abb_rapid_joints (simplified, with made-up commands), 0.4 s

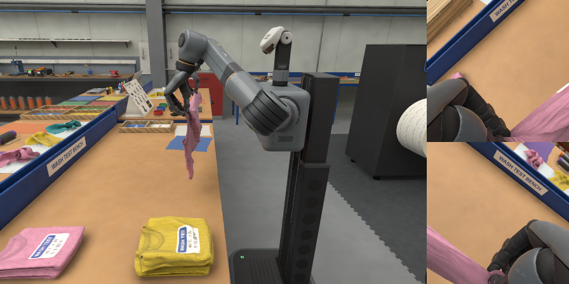R joints 72 87 -28 132 109 -105 69, 413 -192 392, -34 1 -94, 94 -2 -34, 0, tips 18 46 120, 25 60 125, 6 58 125, -13 52 121. L joints 70 88 -27 129 108 -104 61, 425 211 393, -34 1 -94, -94 3 34, 0, tips 15 -39 124, 24 -52 125, 6 -52 126, -13 -47 121. Torso joints 651. Base. Camera 328 1097 606, 0 -94 -35, -100 0 1
T_ROB_R: MoveAbsJ [72.1,86.6,-27.6,132.0,109.0,-104.8,68.5], v10, fine, tool0;
T_ROB_R: g_MoveTo 0.0;
T_ROB_R: Set_thumb [18.2,45.5,120.3];
T_ROB_R: Set_index [24.7,60.3,125.0];
T_ROB_R: Set_middle [5.6,57.6,124.6];
T_ROB_R: Set_ring [-13.0,52.0,121.0];
T_ROB_L: MoveAbsJ [70.1,87.9,-27.1,129.2,108.1,-104.1,61.2], v10, fine, tool0;
T_ROB_L: g_MoveTo 0.0;
T_ROB_L: Set_thumb [15.2,-38.5,124.4];
T_ROB_L: Set_index [23.9,-51.7,125.3];
T_ROB_L: Set_middle [5.6,-52.2,125.6];
T_ROB_L: Set_ring [-12.6,-47.3,120.9];
Set_torso [650.6];
Set_base [0.0,0.0,0.0];

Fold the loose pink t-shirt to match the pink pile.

T_ROB_R: MoveAbsJ [72.1,86.7,-27.6,132.0,109.0,-104.8,68.5], v10, fine, tool0;
T_ROB_R: Set_thumb [21.3,66.8,109.0];
T_ROB_R: Set_index [22.7,39.2,116.0];
T_ROB_R: Set_middle [5.6,47.6,119.8];
T_ROB_R: Set_ring [-13.2,52.8,121.1];
T_ROB_L: MoveAbsJ [70.1,87.9,-27.0,129.2,108.2,-104.1,61.1], v10, fine, tool0;
T_ROB_L: Set_thumb [21.5,-75.6,105.9];
T_ROB_L: Set_index [21.8,-28.5,114.2];
T_ROB_L: Set_middle [5.6,-40.0,118.8];
T_ROB_L: Set_ring [-12.9,-47.2,120.9];
